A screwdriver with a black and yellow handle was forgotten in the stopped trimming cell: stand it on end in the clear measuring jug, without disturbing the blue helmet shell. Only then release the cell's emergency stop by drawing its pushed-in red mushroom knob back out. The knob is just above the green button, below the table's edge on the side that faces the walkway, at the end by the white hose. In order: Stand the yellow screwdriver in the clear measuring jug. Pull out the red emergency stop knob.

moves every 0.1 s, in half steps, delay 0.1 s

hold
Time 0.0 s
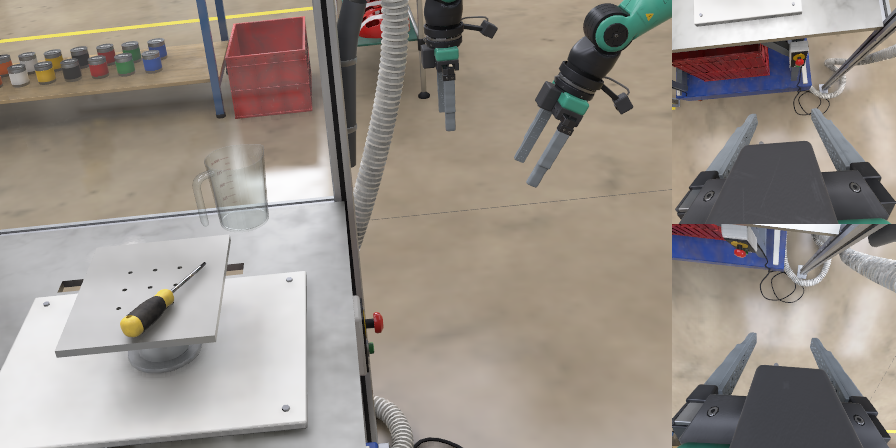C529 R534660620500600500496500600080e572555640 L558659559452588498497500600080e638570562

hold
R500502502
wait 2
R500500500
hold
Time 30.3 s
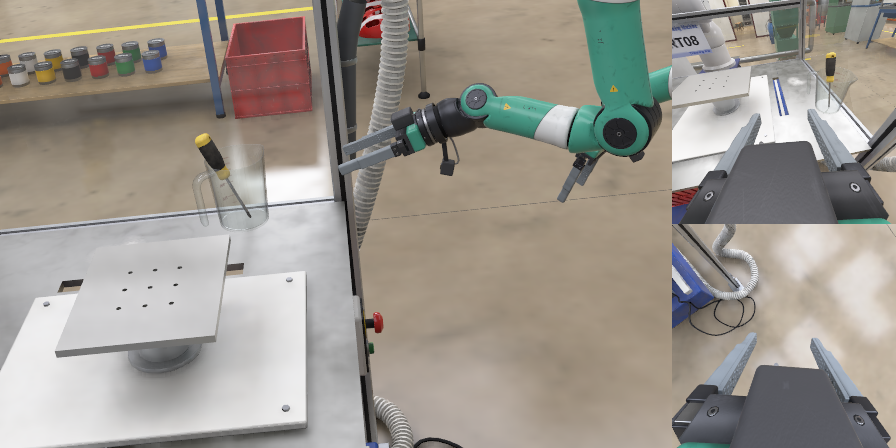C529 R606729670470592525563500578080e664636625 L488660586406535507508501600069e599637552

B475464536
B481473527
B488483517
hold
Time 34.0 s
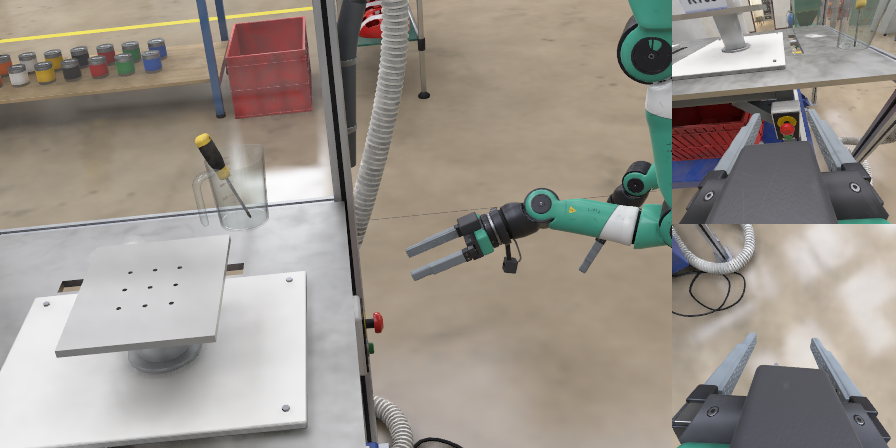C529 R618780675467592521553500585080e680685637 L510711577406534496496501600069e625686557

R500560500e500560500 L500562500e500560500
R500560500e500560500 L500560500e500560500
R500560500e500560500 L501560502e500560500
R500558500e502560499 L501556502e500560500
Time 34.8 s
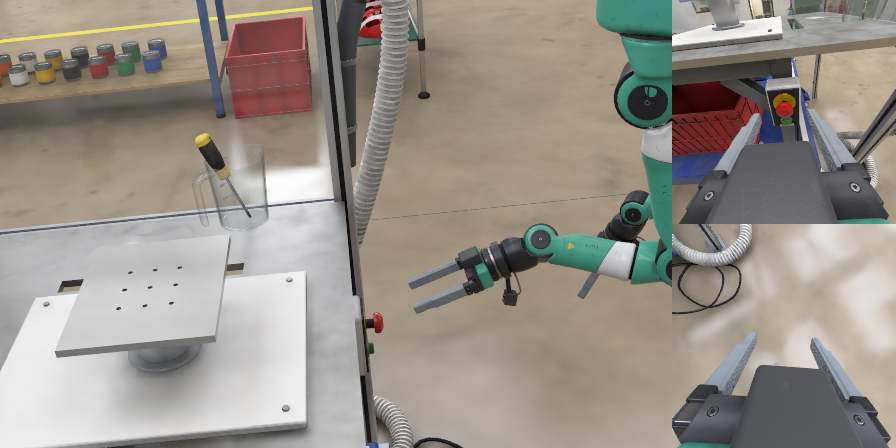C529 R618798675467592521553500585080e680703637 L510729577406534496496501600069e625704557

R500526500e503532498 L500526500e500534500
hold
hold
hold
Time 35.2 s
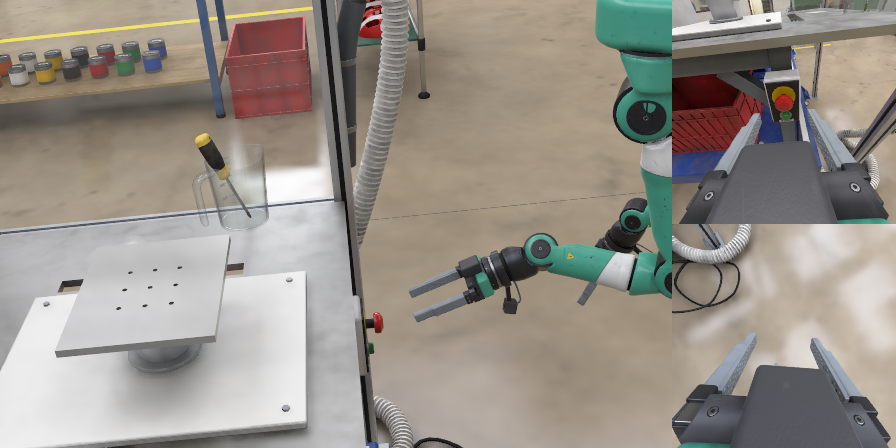C529 R618802675467592521553500585080e681709637 L510732578406534496496501600069e625710557

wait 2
L490506499
L478510499500500500496
L464516498
L452520498500500500493
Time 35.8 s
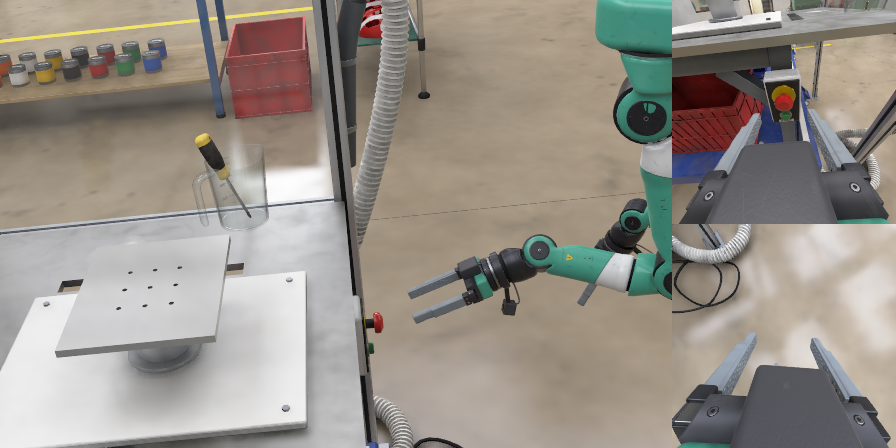C529 R618802675467592521553500585080e681709637 L509733577406534496496501600069e624711557

L444524496
R500500500 L439528495
L438530497
L439530499502502499496
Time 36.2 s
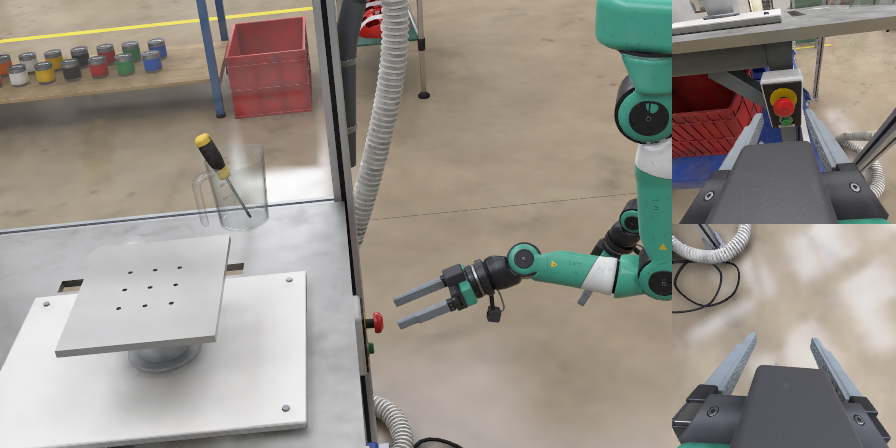C529 R618802675467592521553500585080e681709637 L502737577406534496496501600062e618712561

L446528499
L453522500
L468514498500500500500
hold
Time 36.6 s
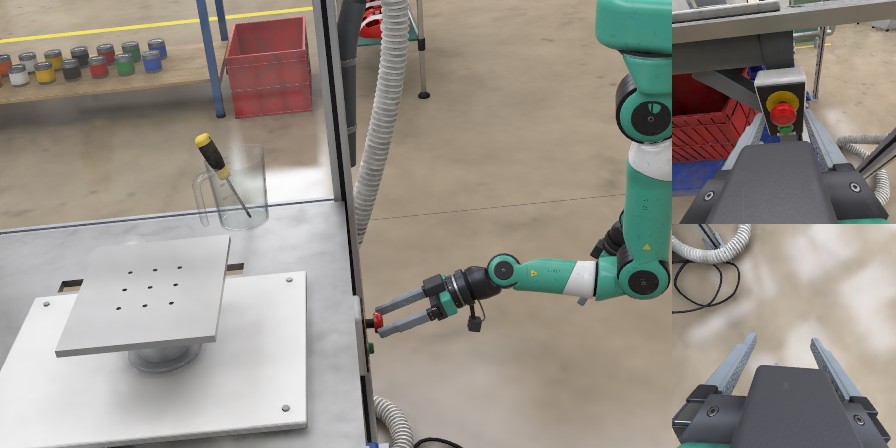C529 R618802675467592521553500585080e681709637 L493741577406534497497500600058e610713564

hold
L498502501500500500493
hold
hold
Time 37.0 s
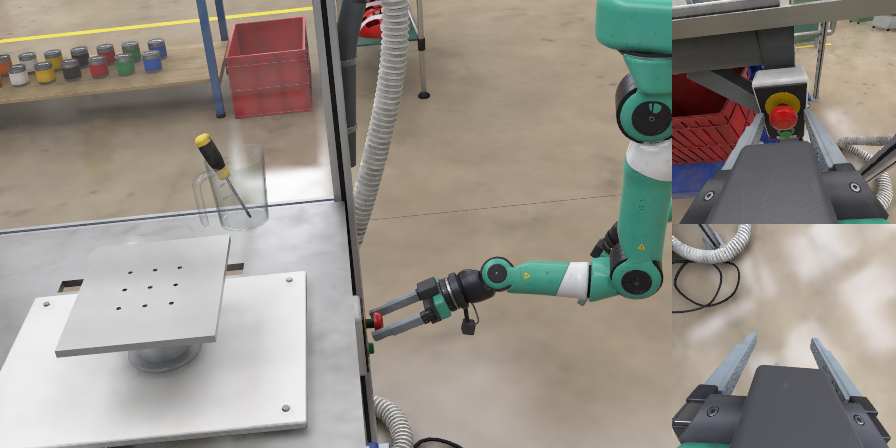C529 R618802675467592521553500585080e681709637 L491742577406534497496500600058e608713564

L500500500500500500493
hold
L502500499500500500493
hold
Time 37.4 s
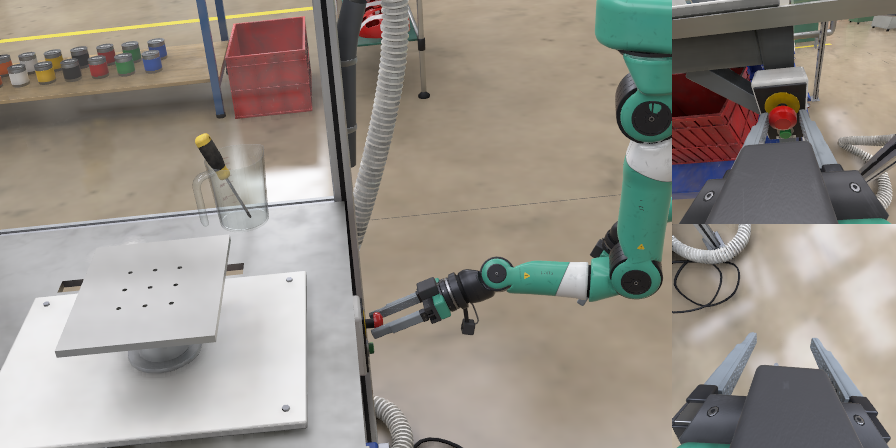C529 R618802675467592521553500585080e681709637 L491742577406534497497500600044e607713564

L501500502500500500493
hold
L501500502500500500493
hold
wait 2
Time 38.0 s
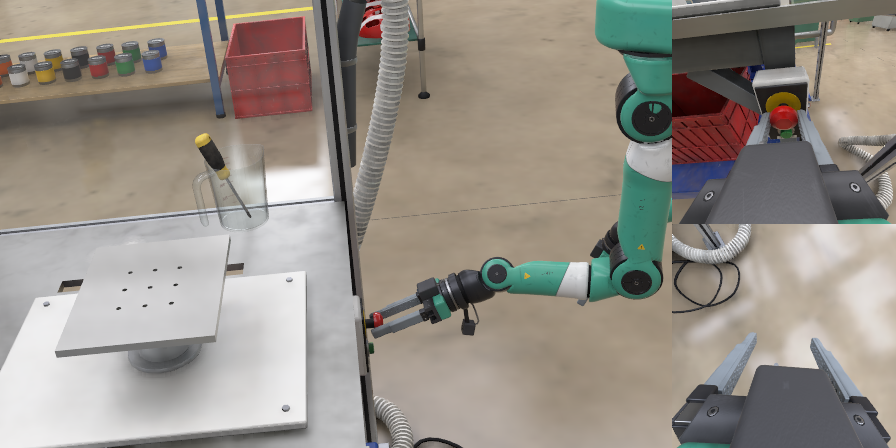C529 R618802675467592521553500585080e681709637 L491742577406534497496500600039e608713564

L505500501
L508500502
L513500502
L515500502
L518500503
L515500502
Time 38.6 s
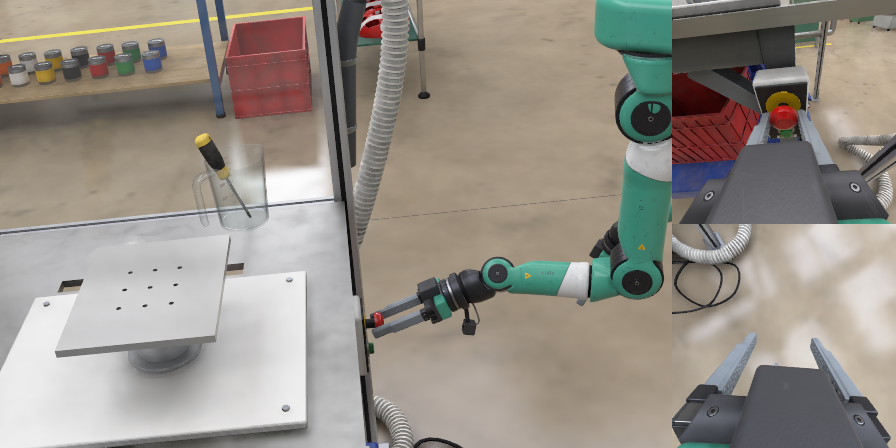C529 R617802675467592521553500585080e680709637 L491742577406534496496500600039e608713564

L511500503
hold
L501500502
hold
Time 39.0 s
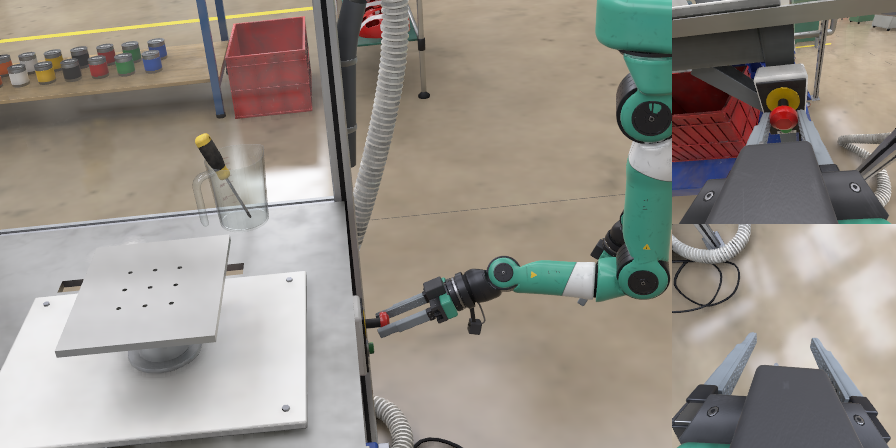C529 R618802675467592521553500585080e681709637 L494742577406534496496500600039e610713564

hold
L503500501
L504500502
L508500502
hold
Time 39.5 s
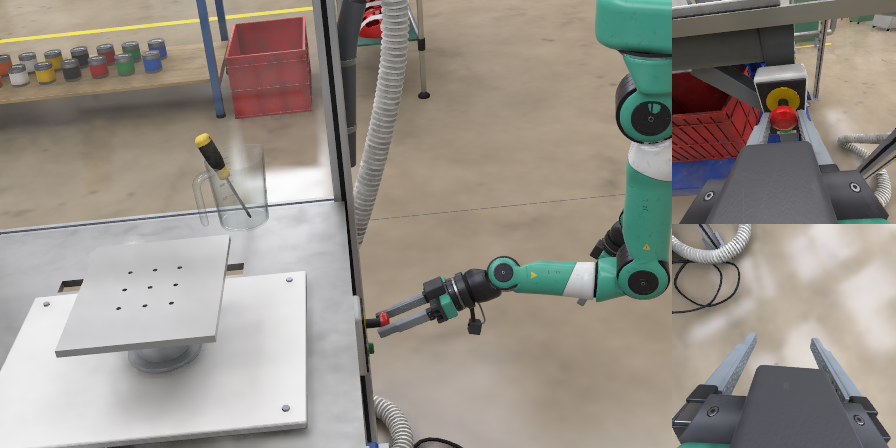C529 R618802675467592521553500585080e681709637 L494742577406534497496500600039e610713563

L510500501
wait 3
L510500501500500500517
hold
hold
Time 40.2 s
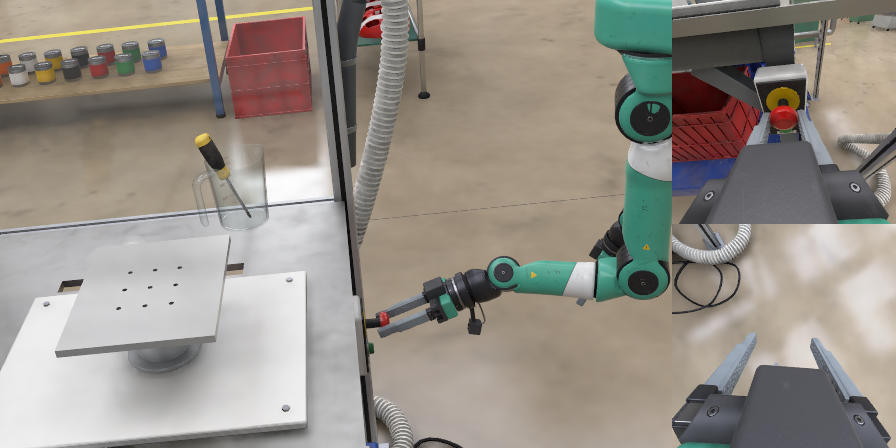C529 R617802675467592521553500585080e681709637 L494742577406534497496500600039e611713563

hold
hold
hold
L507496500500500500504
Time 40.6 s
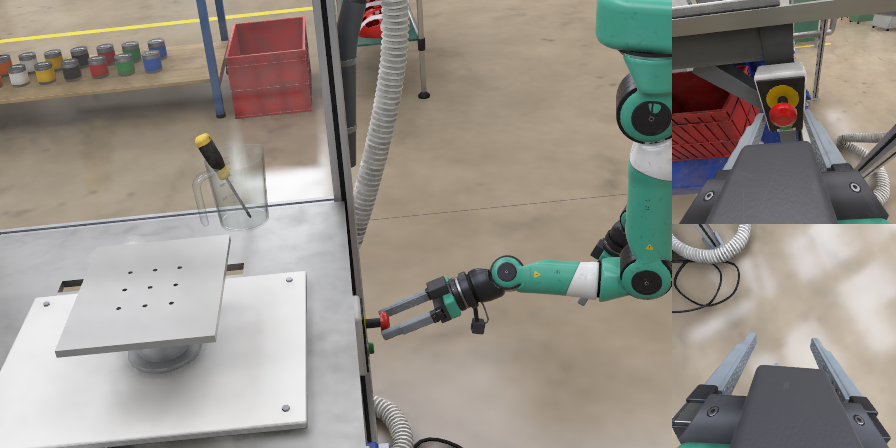C529 R618802675467592521553500585080e681709637 L495742577406534497496500600056e612713563

L526490501
L548482502500500500505
L566474501
L580468501500500500506
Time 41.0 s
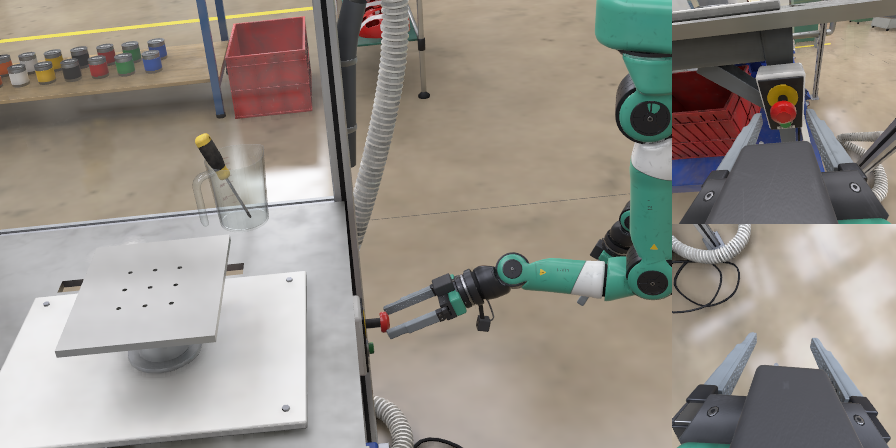C529 R618802675467592521553500585080e681709637 L498741577406535497496500600065e614712562

L591464500
L593460500500500500506
L592460499
L587464502501500502503
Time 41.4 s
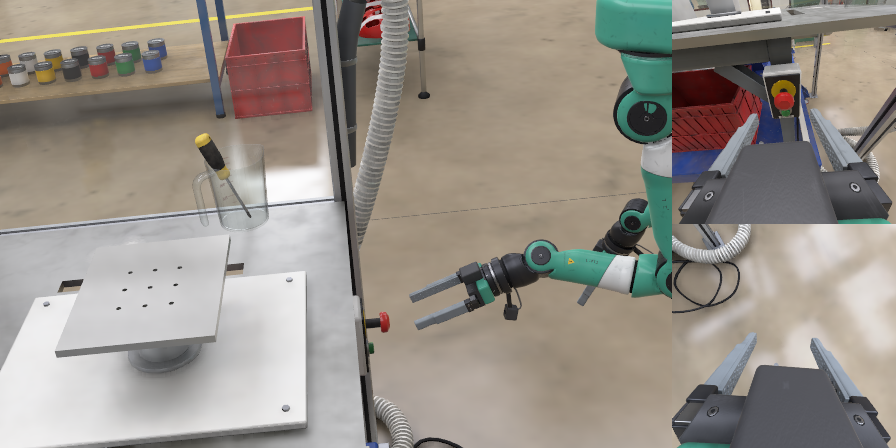C529 R618802675467592521553500585080e680709637 L512735577406535497496500600077e625710557

L576470503
L559478505
L537486504
hold
